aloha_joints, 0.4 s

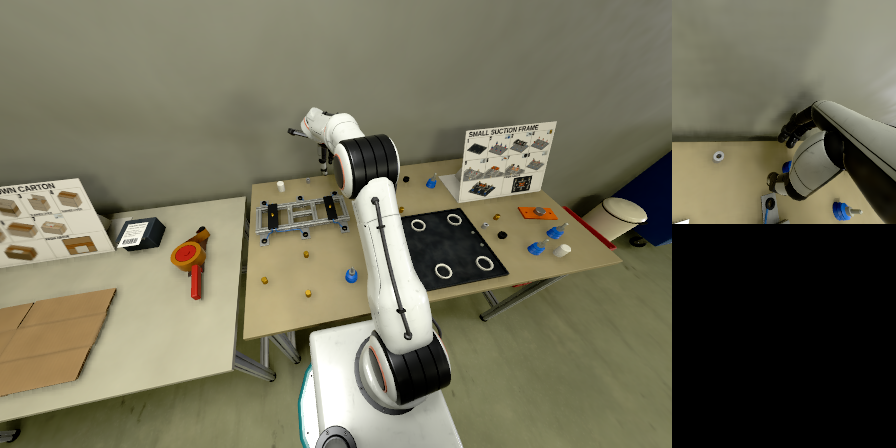R joints -6 44 68 -47 51 47, 848 15 105, 0 0 -100, 83 -56 0, 60, tips 21 26 176, 34 107 178, 9 107 178, -14 57 94, -30 56 85. Torso joints 514. Base. Camera 18 142 725, 62 -12 -78, -19 -98 0
[-0.106, 0.760, 1.190, -0.825, 0.884, 0.812, 0.44, 0.021, 0.026, 0.176, 0.034, 0.107, 0.178, 0.009, 0.107, 0.178, -0.014, 0.057, 0.094, -0.030, 0.056, 0.085, 0.514, 0.000, 0.000, 0.000]

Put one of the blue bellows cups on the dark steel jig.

[-0.097, 0.730, 1.224, -0.821, 0.875, 0.808, 0.44, 0.022, 0.025, 0.177, 0.034, 0.106, 0.178, 0.009, 0.107, 0.178, -0.014, 0.057, 0.094, -0.030, 0.056, 0.085, 0.514, 0.000, 0.000, 0.000]
